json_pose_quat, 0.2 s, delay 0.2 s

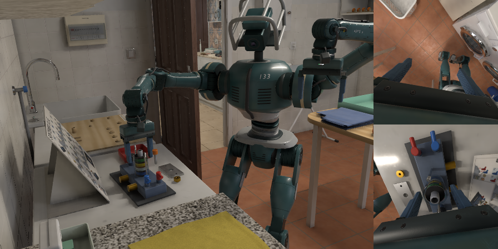R 610 -216 964, 0 0 -100, 89 -45 0, 69. L 319 313 1157, 0 0 -100, 0 -100 0, 110. Base. Camera 1408 499 1411, -80 -52 -30, -53 85 -5
{"right": {"position": [0.610, -0.216, 0.964], "rotation": [0.001, -0.852, -0.524, 0.001], "gripper": 0.069}, "left": {"position": [0.319, 0.313, 1.157], "rotation": [0.000, -1.000, -0.001, 0.000], "gripper": 0.110}, "base": [0.000, 0.000, 0.000]}

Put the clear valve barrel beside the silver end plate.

{"right": {"position": [0.610, -0.215, 0.957], "rotation": [0.000, -0.852, -0.523, 0.000]}}
